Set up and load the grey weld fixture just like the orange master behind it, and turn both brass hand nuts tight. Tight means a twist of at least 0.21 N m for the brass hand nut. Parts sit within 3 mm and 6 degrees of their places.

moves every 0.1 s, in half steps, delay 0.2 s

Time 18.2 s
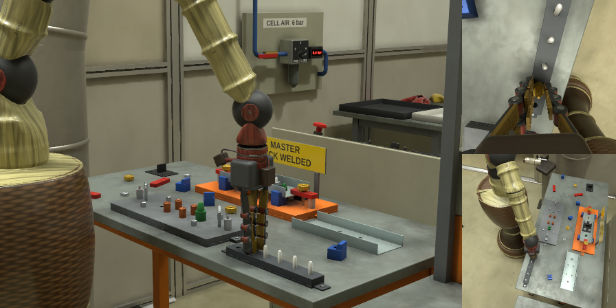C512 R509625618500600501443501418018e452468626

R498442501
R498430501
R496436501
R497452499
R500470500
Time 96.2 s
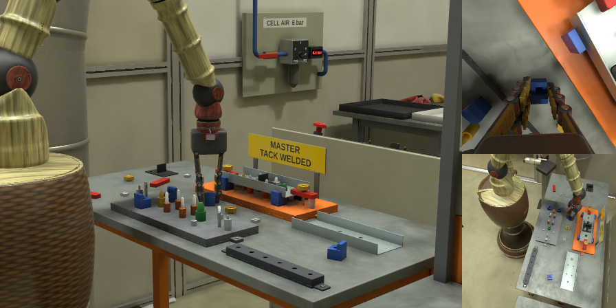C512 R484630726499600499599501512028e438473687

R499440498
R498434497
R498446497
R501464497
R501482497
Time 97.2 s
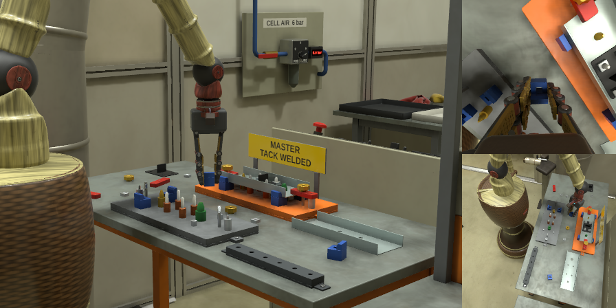C512 R484616726499600499599501512028e433465683

R493468432502514499500
R486454394500532500500
R483450371500552500500
R483460364498566501500
R485470363498572501500
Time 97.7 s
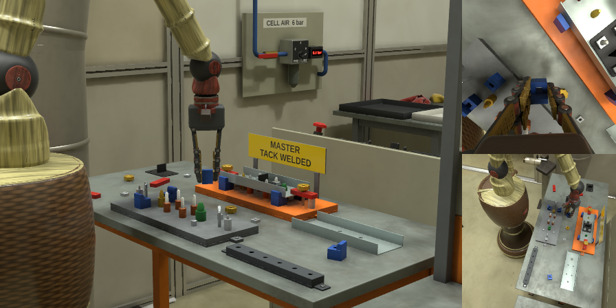C512 R482610711500600500600500497028e427456670

R486486362497574502500
R486502362497574502500
R485518370498566501500
R484532387497550499500
R487544420497532499500
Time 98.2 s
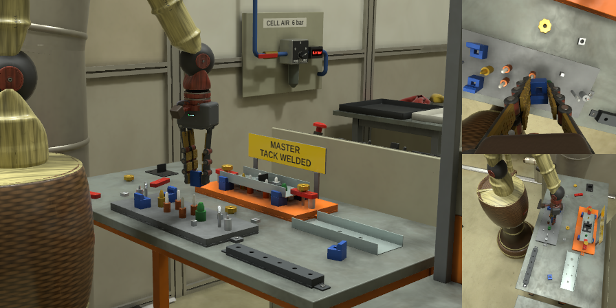C512 R478606676499600501578501438028e423450653

R493552457496516501500
R497544485
R499526498
R498508501
hold
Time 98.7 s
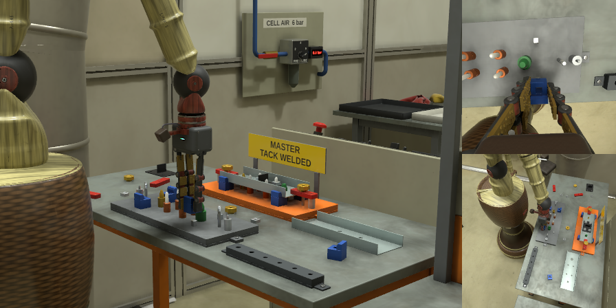C512 R477618662499600500564500423028e430455650

hold
hold
hold
hold
hold
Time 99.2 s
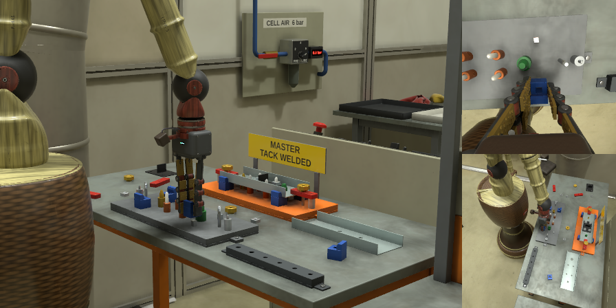C512 R476618662499600500564500423028e430456651

hold
hold
R498504501
R498510501502498499500
R500512500
R502506499
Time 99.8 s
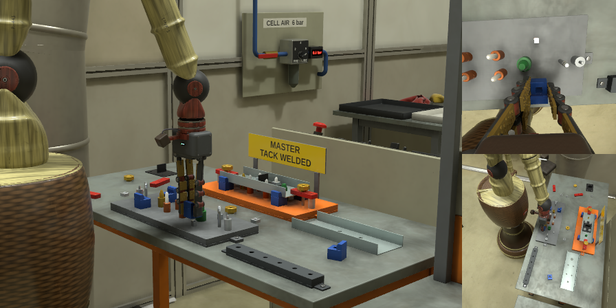C512 R476620663499600500565500424028e431457651

R499504498
R497504499
R497508499
R500512500
R499512498
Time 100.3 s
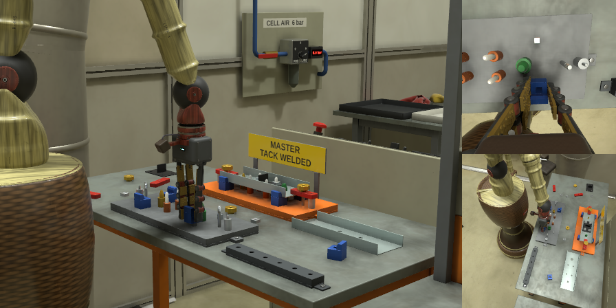C512 R476623663500600500565500424028e433458651

R499508498
hold
hold
R499500498500500500515
R499500498500500500514
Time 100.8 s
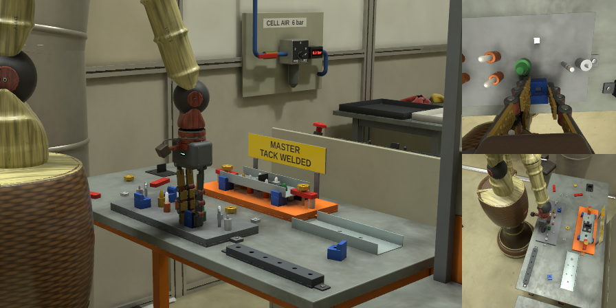C512 R477625663499600500565500424028e435460652

hold
hold
hold
hold
hold
hold
